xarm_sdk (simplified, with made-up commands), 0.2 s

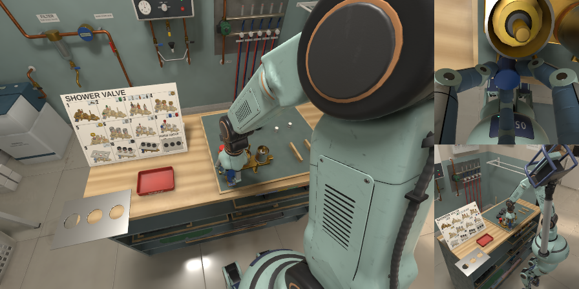R 347 39 73, -1 0 -100, -43 -90 1, 24, tips 0 -20 146, 18 9 146, -17 10 146. Base. Head -17 52. Camera 44 188 669, 59 -18 -78, -30 -96 0
arm.set_servo_cartesian([346.9, 39.5, 72.8, 179.6, 0.7, -25.6])
arm.set_gripper_position(144)
arm.move_thumb(0.0, -19.6, 146.1)
arm.move_index(18.3, 9.3, 146.1)
arm.move_middle(-17.4, 9.9, 146.0)
base.move(0.0, 0.0, 0.0)
head.move(-17.2, 51.6)

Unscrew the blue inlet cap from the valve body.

arm.set_servo_cartesian([346.2, 38.6, 74.3, 179.7, 0.2, -22.1])
arm.set_gripper_position(136)
arm.move_thumb(0.0, 12.6, 125.7)
arm.move_index(-20.2, -11.7, 114.1)
arm.move_middle(19.3, -12.3, 115.0)
base.move(0.0, 0.1, 0.0)
